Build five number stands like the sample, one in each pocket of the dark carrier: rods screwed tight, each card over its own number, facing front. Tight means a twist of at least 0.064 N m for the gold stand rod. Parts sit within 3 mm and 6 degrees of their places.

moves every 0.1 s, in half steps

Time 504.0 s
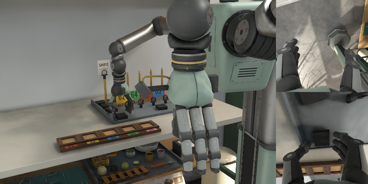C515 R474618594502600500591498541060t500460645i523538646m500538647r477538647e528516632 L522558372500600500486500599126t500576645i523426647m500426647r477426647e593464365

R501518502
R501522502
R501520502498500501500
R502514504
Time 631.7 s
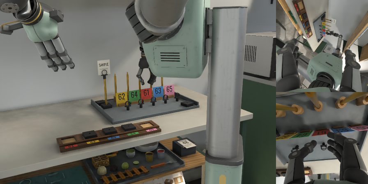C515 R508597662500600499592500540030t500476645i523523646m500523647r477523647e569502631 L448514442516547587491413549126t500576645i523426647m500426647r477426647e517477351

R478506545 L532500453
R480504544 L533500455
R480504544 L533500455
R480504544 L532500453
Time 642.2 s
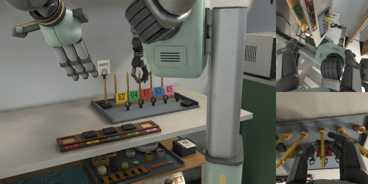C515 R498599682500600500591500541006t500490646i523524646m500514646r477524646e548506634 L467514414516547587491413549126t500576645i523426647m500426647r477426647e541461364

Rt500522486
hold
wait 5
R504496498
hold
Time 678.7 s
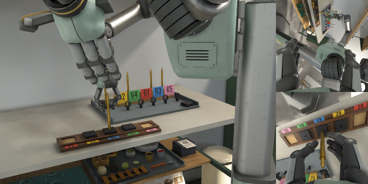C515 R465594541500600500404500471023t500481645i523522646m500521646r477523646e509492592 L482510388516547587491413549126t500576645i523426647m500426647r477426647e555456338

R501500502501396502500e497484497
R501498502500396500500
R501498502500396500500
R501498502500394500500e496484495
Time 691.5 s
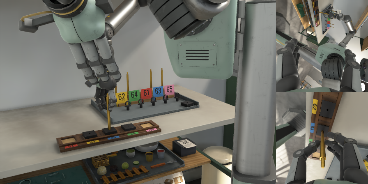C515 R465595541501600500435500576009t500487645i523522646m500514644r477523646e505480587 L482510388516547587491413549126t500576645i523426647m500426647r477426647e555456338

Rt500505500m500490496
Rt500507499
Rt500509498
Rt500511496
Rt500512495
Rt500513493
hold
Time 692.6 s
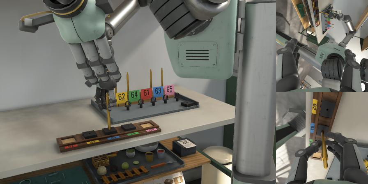C515 R465595541501600500438500579007t500492645i523522646m500516645r477523646e505480587 L482510388516547587491413549126t500576645i523426647m500426647r477426647e555456338

R503500497500566500500e501508502
R502500499500594500500
R500498500500608500500
R498498501500608500500
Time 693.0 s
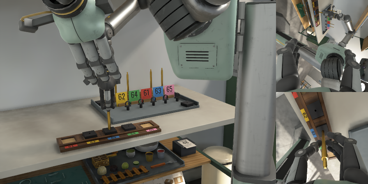C515 R464595541501600500495500600007t500492644i523522646m500516645r477523646e505483588 L482510388516547587491413549126t500576645i523426647m500426647r477426647e556457338

R499498503500610500500e502514505
R499498503500608500500
R501498502500608500500
R502498504500608500500
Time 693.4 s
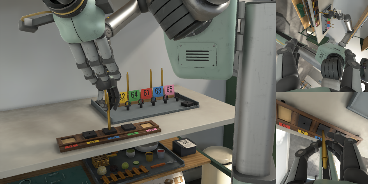C515 R464595541501600500570500571007t500492644i523522646m500516645r477523646e506487589 L482510388516547587491413549126t500576645i523426647m500426647r477426647e555456338

R502498504500608500500e504514505
R502498504500608500500
R502498504500606500500
R503498503500610500500
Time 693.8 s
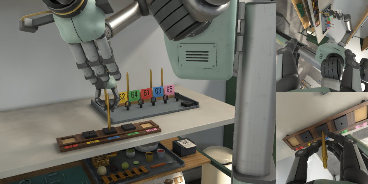C515 R464595542500600499600500499007t500492644i523522646m500516645r477523646e508490591 L482510388516547587491413549126t500576645i523426647m500426647r477426647e556457338

R503498503500610500500e504512505
R504498505500606500500
R504500505500608500500
R505500502500610500500e505514502
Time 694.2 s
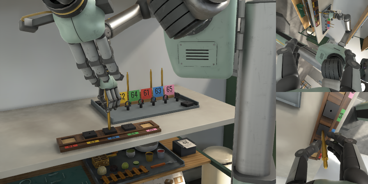C515 R464595542500600499568500427007t500492644i523522646m500516645r477523646e509494592 L482510388516547587491413549126t500576645i523426647m500426647r477426647e555456338

R504498500500608500500
R504498500500610500500e503506501
R504500500500610500500e499492498
R504500500500608500500
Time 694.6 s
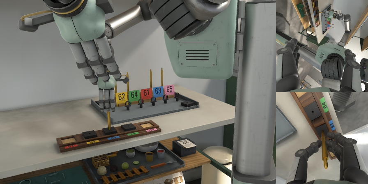C515 R465595542500600500494500400007t500492644i523522646m500516645r477523646e510494592 L482510388516547587491413549126t500576645i523426647m500426647r477426647e555456338

R506500499500608500500e503508501
R506500499500608500500e501504502
R504500500500608500500e497492497 Le496492500
R504500500500610500500
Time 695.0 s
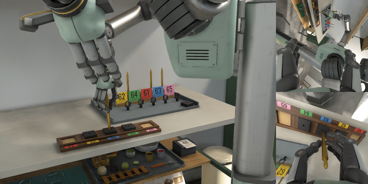C515 R465595542500600500423500436007t500492644i523522646m500516645r477523646e510494592 L482510388516547587491413549126t500576645i523426647m500426647r477426647e555455338

R504500498500608500500e501506502
R504500498500604500500
R502500499500590500500
R502500499500572500500
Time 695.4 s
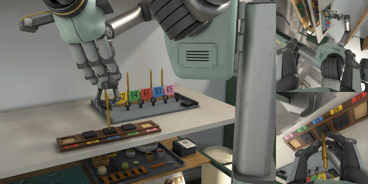C515 R465595541500600500400500506007t500492644i523522646m500516645r477523646e510496593 L482510388516547587491413549126t500576645i523426647m500426647r477426647e555456338

R500500500500550500500
R501500502500530500500
R501500502500514500500
hold
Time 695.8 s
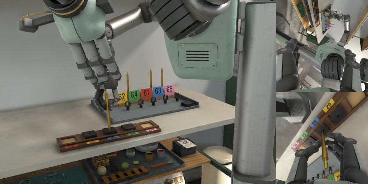C515 R465595541500600500405500532007t500492644i523522646m500516645r477523646e510498593 L482510388516547587491413549126t500576645i523426647m500426647r477426647e555456338

R503500501
hold
Rt500490500m500506500
Rt500492499
Rt500494498m500505499
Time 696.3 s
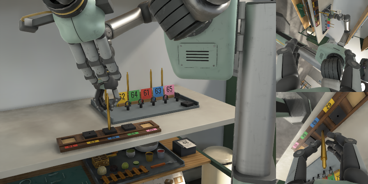C515 R465595541500600501405500532014t500487644i523522646m500519645r477523646e510498593 L482510388516547587491413549126t500576645i523426647m500426647r477426647e555456338

Rt500491499m500504500
Rt500493501m500501501
Rt500496502m500500502
hold
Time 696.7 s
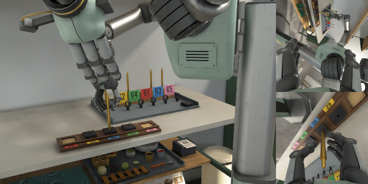C515 R465595541500600500405500532025t500480644i523522646m500522646r477523646e510498593 L482510388516547587491413549126t500576645i523426647m500426647r477426647e556456338

Rm500499501
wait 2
R501498502498486501500e498492501
R501500502498466501500
R501500502500434500500
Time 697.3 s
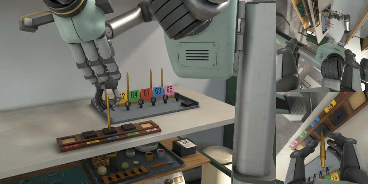C515 R465595541500600500402500520024t500480645i523522646m500521646r477523646e510497593 L482510388516547587491413549126t500576645i523426647m500426647r477426647e555455338

R503500501500406500500
R501498502500394500500e494482496
R503498501501392502500
R501498502501392502500
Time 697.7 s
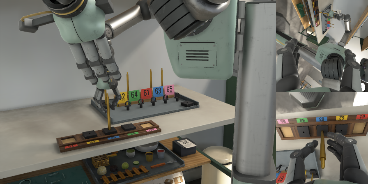C515 R465595541500600500414500449024t500480645i523522646m500521646r477523646e509494592 L482510388516547587491413549126t500576645i523426647m500426647r477426647e555456338

R503498501500392500500e497484497
R500498500500394500500
R500498500500390500500
R500498500500392500500e493482494
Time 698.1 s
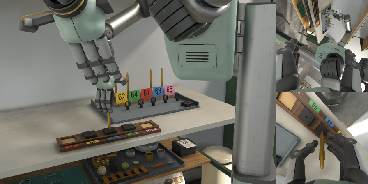C515 R465595541500600500479500402024t500480645i523522646m500521646r477523646e508491591 L482510388516547587491413549126t500576645i523426647m500426647r477426647e556457339

R501500502500392500500
R500498500500392500500
R502500499500394500500e493484494
R502498499498392501500 Le498504496
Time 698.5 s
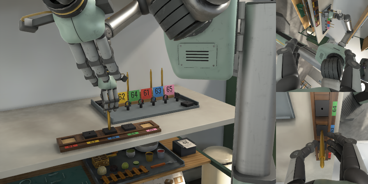C515 R464595541500600500556500417024t500480645i523522646m500521646r477523646e507488590 L482510388516547587491413549126t500576645i523426647m500426647r477426647e555456338

R502498499500392500500
R502500499501392502500e494482492
R502498499501394502500
R504498500500394500500
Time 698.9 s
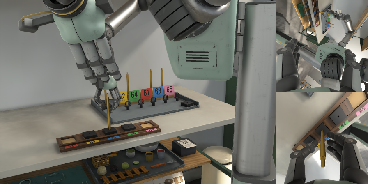C515 R464595541500600500599500483024t500480645i523522646m500521646r477523646e506484588 L482510388516547587491413549126t500576645i523426647m500426647r477426647e556457338

R503498501500392500500e494480492
R503498501498394501500e499496498
R504498500500394500500
R504500500500392500500
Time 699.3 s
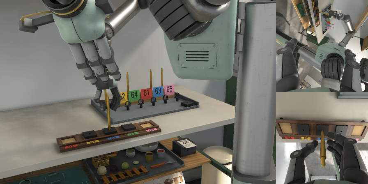C515 R464595541500600499581500559024t500480645i523522646m500521646r477523646e505482587 L482510388516547587491413549126t500576645i523426647m500426647r477426647e555457338

R504498500500390500500e501506502
R504498500498390501500
R505500502498392501500
R503500503501392502500e501504502
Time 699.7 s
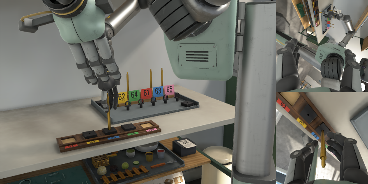C515 R465595541501600499513501599024t500480645i523522646m500521646r477523646e505482587 L482510388516547587491413549126t500576645i523426647m500426647r477426647e556457338

R503500501501394502500
R503500501500410500500
R503498503500428500500
R503498501500452500500
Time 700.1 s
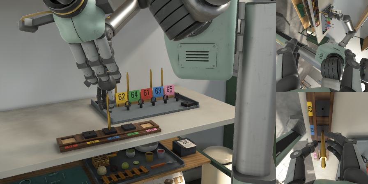C515 R465595541501600500448500586024t500480645i523522646m500521646r477523646e505481587 L482510388516547587491413549126t500576645i523426647m500426647r477426647e556457338

R503498501500468500500
R503498501500484500500
hold
hold
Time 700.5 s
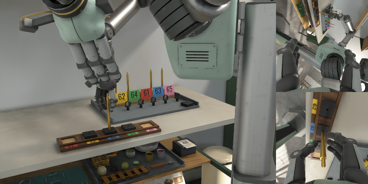C515 R465595541501600500436500577024t500480645i523522646m500521646r477523646e505480587 L482510388516547587491413549126t500576645i523426647m500426647r477426647e556457338

Rt500508500m500495501
Rt500509500m500489496
Rt500509500m500489496
Rm500489496
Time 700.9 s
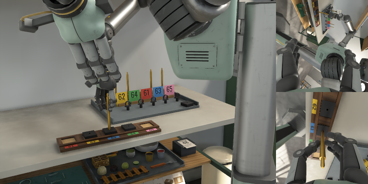C515 R465595541501600500436500577009t500487645i523522646m500514644r477523646e505480587 L482510388516547587491413549126t500576645i523426647m500426647r477426647e556457338

Rt500505500m500490496
Rt500507499
Rt500509498
Rt500511497
Rt500511496
Rt500512495
hold
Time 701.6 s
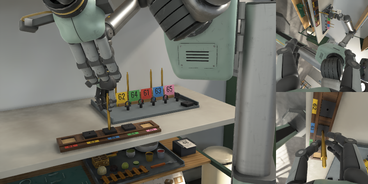C515 R465595541501600500436500577007t500491646i523522646m500515645r477523646e505480587 L482510388516547587491413549126t500576645i523426647m500426647r477426647e556457338

hold
R503500501500516500500
R504500498500536500500
R502500499500562500500
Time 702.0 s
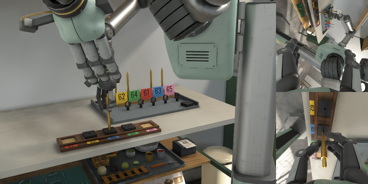C515 R465595540501600500452500588007t500491645i523522646m500516645r477523646e505481587 L482510388516547587491413549126t500576645i523426647m500426647r477426647e556457338

R500500500500582500500
R501500502500592500500
R501500502500596500500e502514505
R501500502500596500500
